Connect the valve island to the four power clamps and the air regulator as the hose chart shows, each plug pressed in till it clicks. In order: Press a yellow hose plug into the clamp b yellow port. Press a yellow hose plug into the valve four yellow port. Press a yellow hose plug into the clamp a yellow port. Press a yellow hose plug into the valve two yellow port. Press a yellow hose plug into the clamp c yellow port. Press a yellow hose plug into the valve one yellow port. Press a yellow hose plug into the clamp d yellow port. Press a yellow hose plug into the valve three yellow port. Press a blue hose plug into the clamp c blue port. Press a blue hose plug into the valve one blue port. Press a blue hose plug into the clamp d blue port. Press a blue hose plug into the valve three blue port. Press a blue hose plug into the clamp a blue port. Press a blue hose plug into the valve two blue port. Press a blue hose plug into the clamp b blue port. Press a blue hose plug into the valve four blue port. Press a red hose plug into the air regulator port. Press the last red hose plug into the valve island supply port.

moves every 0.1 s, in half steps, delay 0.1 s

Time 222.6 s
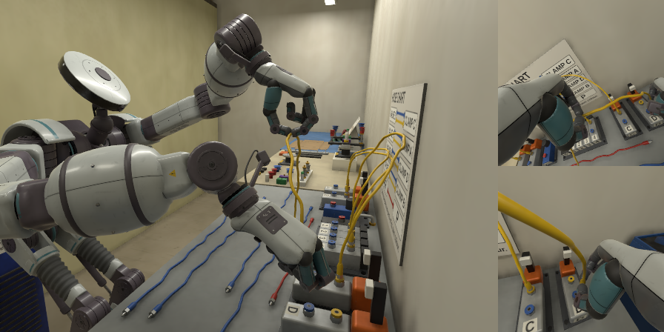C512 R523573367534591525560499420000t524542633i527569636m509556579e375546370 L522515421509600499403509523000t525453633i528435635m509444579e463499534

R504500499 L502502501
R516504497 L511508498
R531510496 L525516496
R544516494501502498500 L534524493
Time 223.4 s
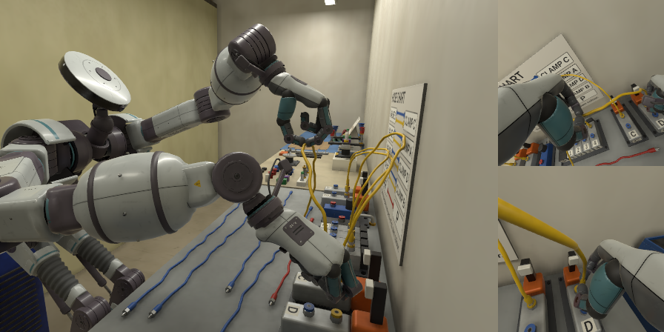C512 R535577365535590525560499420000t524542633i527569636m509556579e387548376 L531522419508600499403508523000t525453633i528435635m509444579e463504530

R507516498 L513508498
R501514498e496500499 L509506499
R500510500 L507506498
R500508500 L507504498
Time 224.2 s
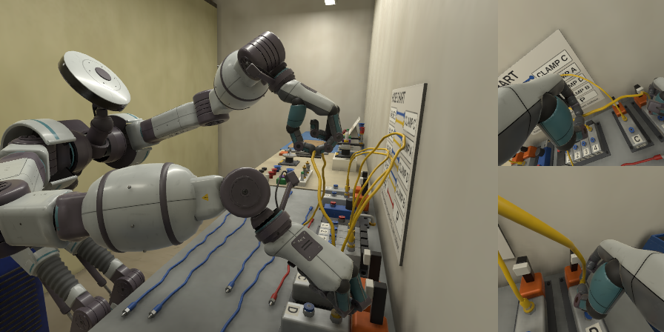C512 R537582364536590525560499420000t524543633i527570636m509556579e387549376 L536525418509600498403509523000t525453633i528435635m509444579e462506528

hold
hold
R499506502t503513494i503486491
R499510502
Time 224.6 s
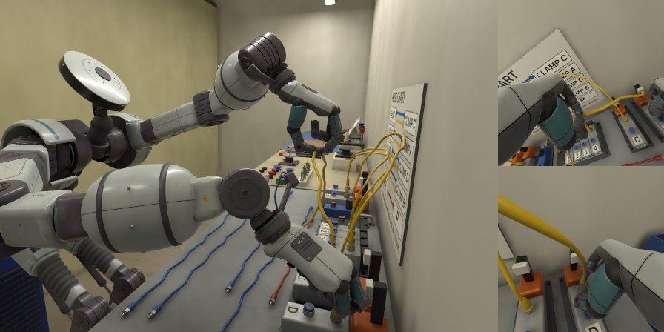C512 R537582364536590525560499420000t524543633i527570636m509556579e387549376 L536525418509600498403509523000t525453633i528435635m509444579e462506528

R499516502
R499520502
R501524503
R501526503
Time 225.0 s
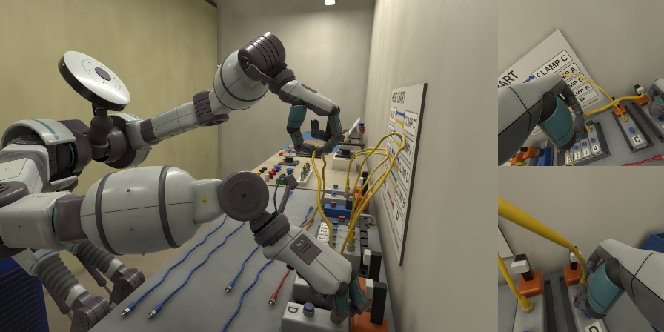C512 R536583364536590525559498420000t525542633i527570635m509556579e386550376 L536524418509600498403509523000t525453633i528435635m509444579e462506528

R501526503
R501524503
R501522503
hold
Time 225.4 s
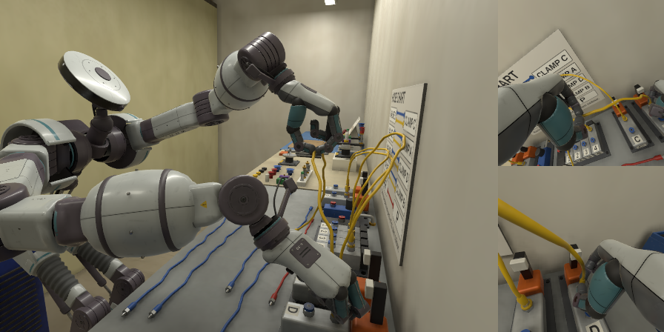C512 R536584364536590525560498420000t526543632i527570635m509556579e386551376 L535524418509600498403509523000t525453633i528435635m509444579e463506528

hold
hold
R502514501
R502506501
R501500503
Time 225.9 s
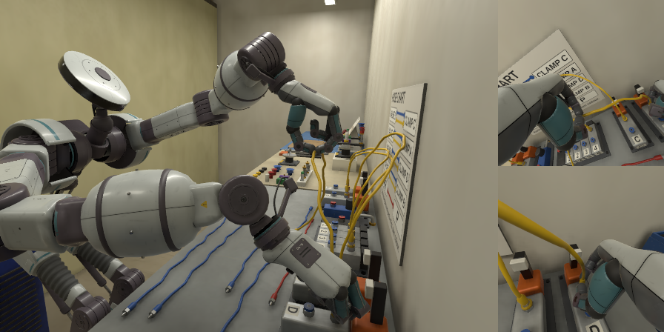C512 R536584364536590525560498420000t526543632i527570635m509556579e387551376 L536525418509600498403509523000t525453633i528435635m509444579e462506528

R501496503
hold
R501496503t500511496i502487493m500500499
hold
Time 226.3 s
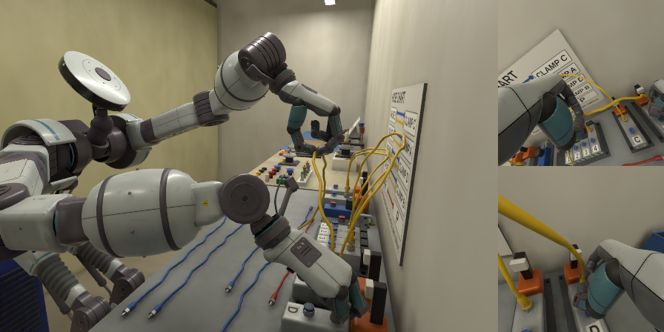C512 R537584364536590525560499420000t525543633i527570635m509556579e387551376 L536525418509600498403509523000t525453633i528435635m509444579e462506528

Rt501512495i503486492
Rt501513494i503485491
hold
hold
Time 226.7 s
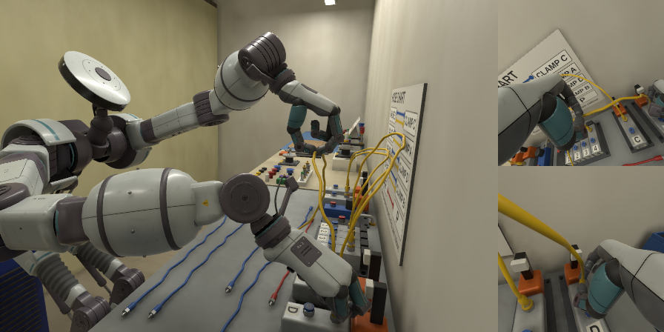C512 R537584365536590525560499420000t524543633i533568635m509556578e387551376 L536525418509600498403509523000t525453633i528435635m509444579e462506528

hold
hold
R504486501t503510496i497488492
R507474504t501503499i498496498
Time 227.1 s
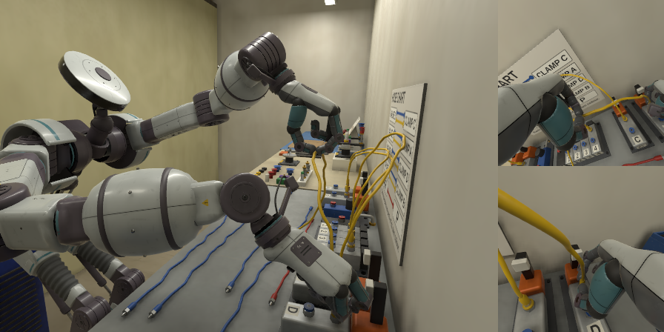C512 R537583365535590525560499420000t522543633i530569636m509556578e387551376 L536525418509600498403509523000t525453633i528435635m509444579e462506528

R513454513t501500500i501500500e515476507
R514438522t501500499e520466509
R514444526t500498499i502505501
R518462529
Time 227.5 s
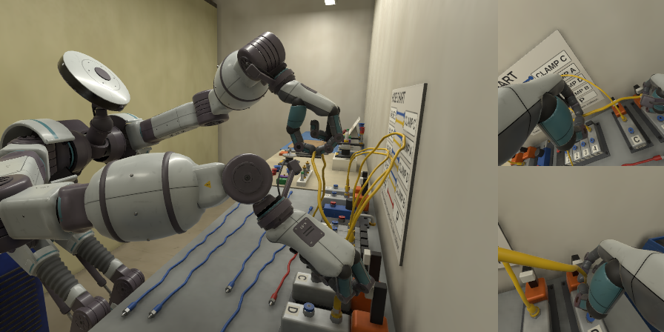C512 R539572369537590525559498419000t523542632i532568635m509556578e390545378 L535524418509600498403509523000t525453633i528435635m509444579e462506528

R512490515t500495501i499509501m500499505
R504500501t501496501i498508501m500498509
Ri497507501m500498510
Rt501500500i496503500m500500511
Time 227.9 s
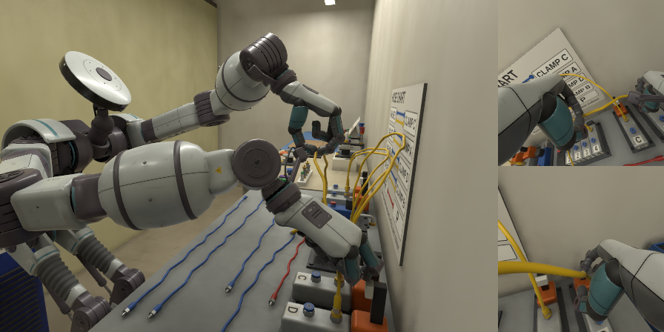C512 R541571370536590525560499420007t524538633i531576636m509554586e392544379 L536525418509600498403509523000t525453633i528435635m509444579e463506528

Rm500501510
Rm499502509
Ri498500499
R502504501i499500500
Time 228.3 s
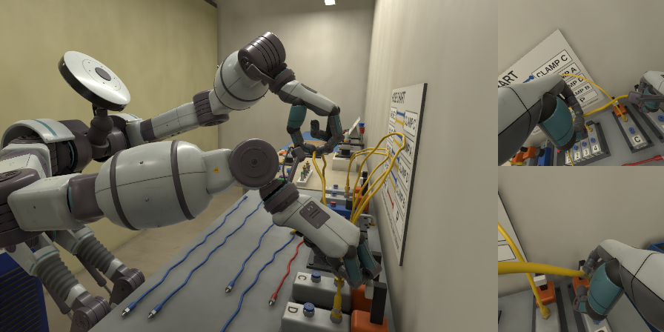C512 R540571370536590525560499420007t524539633i527577635m508555597e391544379 L536525418509600498403509523000t525453633i528435635m509444579e462506528

Ri499500500
Ri499500500m500500501
Ri499500500
Rm501500500
Rt500503500i500497500m501499496 L500504500t500493497
Rt500505500i500496500 L499510502t500494497i501507497
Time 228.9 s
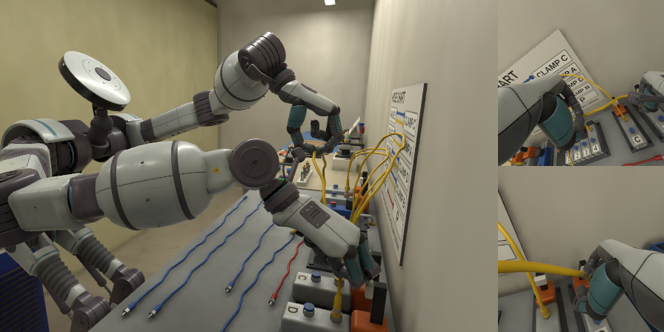C512 R540571370536590525560498420007t524539633i526577635m508555598e391545379 L536525418509600498403509523000t525453633i528435635m509444579e463506528

Ri500496500m500499496 L498520506i501506497
Rt500504500i500496500 L496532511
Rt500503500i500496500 L493542515e521512532
Ri500496500 L494552519
